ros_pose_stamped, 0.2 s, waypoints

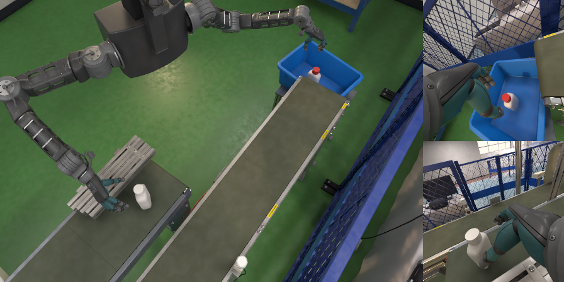R 481 -419 443, 26 65 -71, 93 -37 0, 95, tips 15 -9 124, 21 102 126, 4 102 126, -13 103 122. L 288 772 327, 0 -2 -100, -63 -78 1, 58, tips 15 -10 124, 21 -83 125, 4 -83 125, -12 -84 122. Base. Camera 1044 -372 1639, -41 26 -88, 57 82 -2
right_pose: {position: {x: 0.4813, y: -0.4192, z: 0.4429}, orientation: {x: -0.766, y: -0.519, z: -0.314, w: 0.213}}
right_gripper: {position: 0.0952}
right_thumb: {thumb_x: 0.0152, thumb_y: -0.0085, thumb_z: 0.1242}
right_index: {index_x: 0.0212, index_y: 0.1015, index_z: 0.1256}
right_middle: {middle_x: 0.0042, middle_y: 0.1018, middle_z: 0.1255}
right_ring: {ring_x: -0.0127, ring_y: 0.1026, ring_z: 0.1216}
left_pose: {position: {x: 0.2880, y: 0.7725, z: 0.3273}, orientation: {x: 0.942, y: -0.335, z: 0.003, w: 0.008}}
left_gripper: {position: 0.0581}
left_thumb: {thumb_x: 0.0151, thumb_y: -0.0102, thumb_z: 0.1241}
left_index: {index_x: 0.0208, index_y: -0.0833, index_z: 0.1252}
left_middle: {middle_x: 0.0037, middle_y: -0.0832, middle_z: 0.1251}
left_ring: {ring_x: -0.0125, ring_y: -0.0836, ring_z: 0.1218}
base: {forward: 0.0000, left: 0.0000, turn_left: 0.000}

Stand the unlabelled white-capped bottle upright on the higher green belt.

right_pose: {position: {x: 0.4773, y: -0.4302, z: 0.4769}, orientation: {x: -0.765, y: -0.520, z: -0.314, w: 0.214}}
right_gripper: {position: 0.0950}
right_thumb: {thumb_x: 0.0152, thumb_y: -0.0092, thumb_z: 0.1243}
right_middle: {middle_x: 0.0042, middle_y: 0.1017, middle_z: 0.1255}
right_ring: {ring_x: -0.0126, ring_y: 0.1029, ring_z: 0.1213}
left_pose: {position: {x: 0.2881, y: 0.7723, z: 0.3272}, orientation: {x: 0.942, y: -0.335, z: 0.002, w: 0.007}}
left_thumb: {thumb_x: 0.0151, thumb_y: -0.0097, thumb_z: 0.1242}
left_index: {index_x: 0.0204, index_y: -0.0836, index_z: 0.1255}
left_middle: {middle_x: 0.0037, middle_y: -0.0831, middle_z: 0.1251}
left_ring: {ring_x: -0.0124, ring_y: -0.0841, ring_z: 0.1217}
